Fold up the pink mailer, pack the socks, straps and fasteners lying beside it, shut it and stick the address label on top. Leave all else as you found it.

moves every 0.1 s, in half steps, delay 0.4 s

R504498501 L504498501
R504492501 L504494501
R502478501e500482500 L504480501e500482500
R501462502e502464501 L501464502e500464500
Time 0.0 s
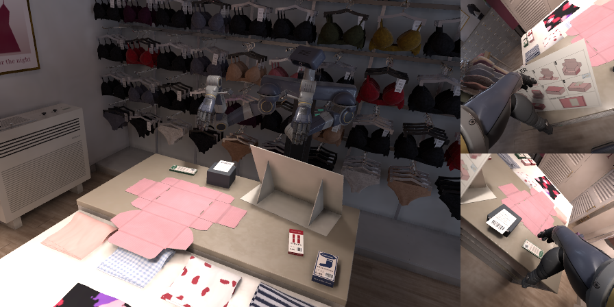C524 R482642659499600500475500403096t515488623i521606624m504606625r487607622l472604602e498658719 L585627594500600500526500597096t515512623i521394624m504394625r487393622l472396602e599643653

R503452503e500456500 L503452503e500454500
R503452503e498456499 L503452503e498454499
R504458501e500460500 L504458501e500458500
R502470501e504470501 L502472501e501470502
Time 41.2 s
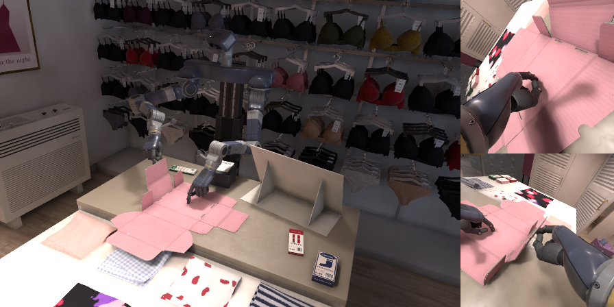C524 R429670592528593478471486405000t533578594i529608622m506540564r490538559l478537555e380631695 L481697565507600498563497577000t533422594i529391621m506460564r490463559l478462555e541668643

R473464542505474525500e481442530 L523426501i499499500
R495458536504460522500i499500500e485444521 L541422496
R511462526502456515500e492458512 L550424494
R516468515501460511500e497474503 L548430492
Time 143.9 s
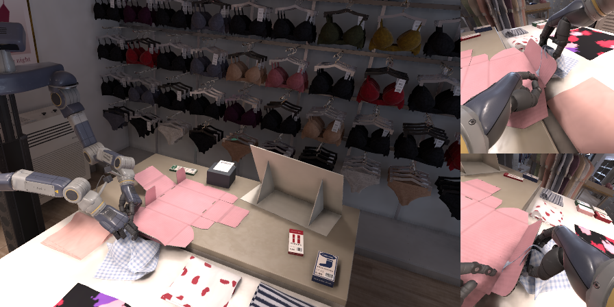C524 R421690486521594526588493453049t515515624i523578625m506578626r490540566l479539559e308640484 L406700521473585454418504557000t533422595i529390621m505460564r490463559l478463554e345674615

Rt500504500i500494500m500494499
Rt500505500i500494500m500494499
Rt501505500i500494500m500494500
Rt501505500i500494500m500495500
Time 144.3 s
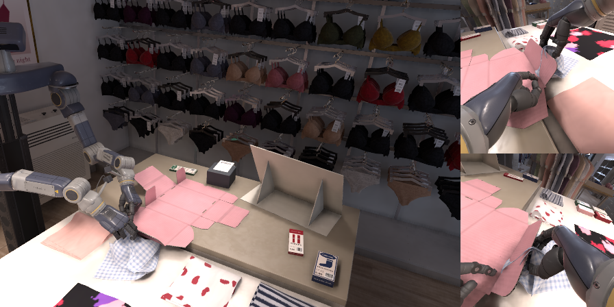C524 R421690486521594526588493453038t515518624i524572626m506571626r490540566l479539559e308640484 L406700521473585454418504557000t533422595i529390621m505460564r490463559l478463554e345674615

Rt500506500i500493500m500494500
Rt500506500i500493500m500494500
Rt500506499i500493499m500494499
Rt500507499i499492499m500493499
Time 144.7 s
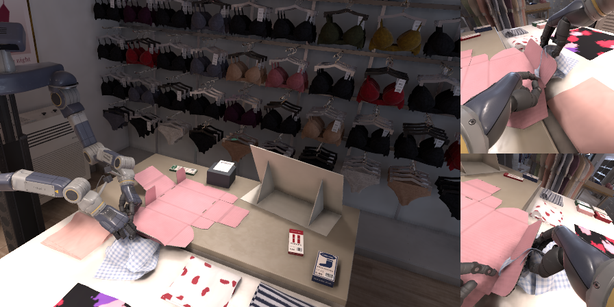C524 R421690486522594526588493453028t515522625i524565626m506565626r490540566l479539559e308640484 L406700521473585454418504557000t533422595i529390621m505460564r490463559l478463554e345674615

Ri499493499m500494499
Rt500505500i500494500m500494500
Rt500505500i500494500m500494500
Rt500505500i500494499m500494500
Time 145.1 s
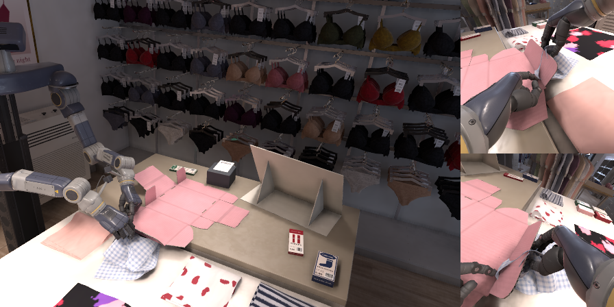C524 R421690486521594526588493453016t515528624i524557626m506559626r490540566l479539559e308640484 L406700521473585454418504557000t533422595i529390621m505460564r490463559l478463554e345674615

Rt500506500m500493499
Rt500507500
Rt501512497i498494498m499493496
Rt502524492i496489496m498487493r500501498l500501498
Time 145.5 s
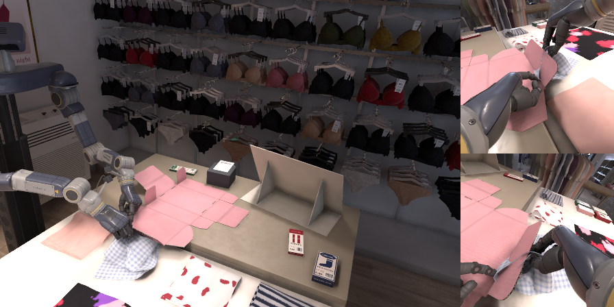C524 R421690486522594526588493453005t515532625i524551626m506553627r490540566l479539559e308640484 L405700521473585454418504557000t533422595i529390621m505460564r490463559l478463554e345674615

Rt504534485i494485493m498481489r500500497l501500497
Rt504535485i494485493l501500497
Rr500500497l501501498
Rr500500497l500500498 Li500501501
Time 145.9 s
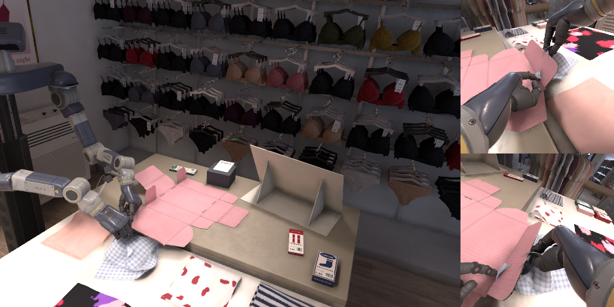C524 R421690486521594526588493453003t515533626i524548625m506552627r490540566l479539559e308640484 L405700521473585454418504557000t533422595i529390621m505460564r490463559l478463554e345674615

Rl500500498
Rr500500497l500500498
Rl500501498 L498500501500502500500
R498494501r499501497l500501498e507490498
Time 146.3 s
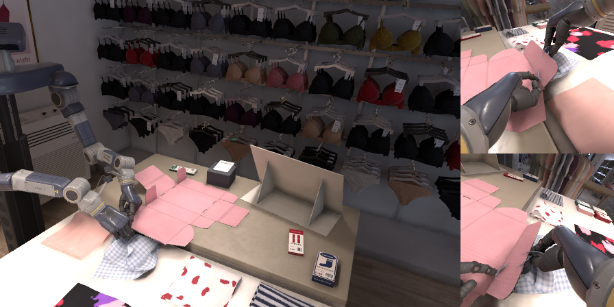C524 R421690486521594526588493453001t514533625i524548625m506551627r491540562l479540556e308640484 L406700521473585454418504557000t533422595i529390621m505460564r490463559l478463554e345674615

R496490499l500501498 Li501501500
R495486496
R495488494r500501499l500501499
R497490497r500502499
hold
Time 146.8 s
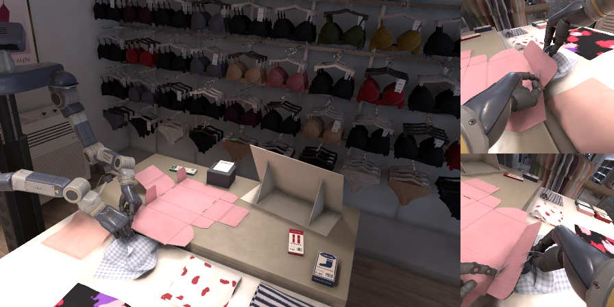C524 R421690486521594526588493454001t514533625i524547625m506551627r490540558l479540553e308640484 L406700521473585454418504557000t533422595i528390621m505460564r490463559l478463554e345674615

hold
R498496501
Li499502501
Li498502501
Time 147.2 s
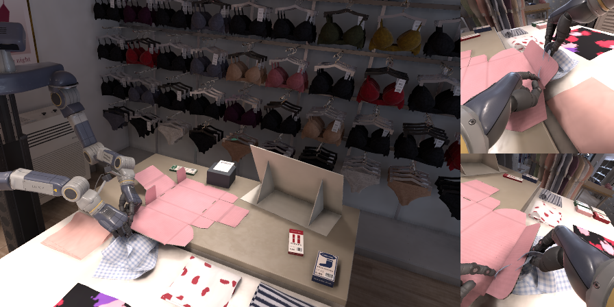C524 R421688485521594526588493453001t514533625i524547625m506551627r490542556l478542551e308639483 L405700521472585454418504557000t533422595i530389621m505460564r490463559l478463554e345674615

hold
hold
hold
hold
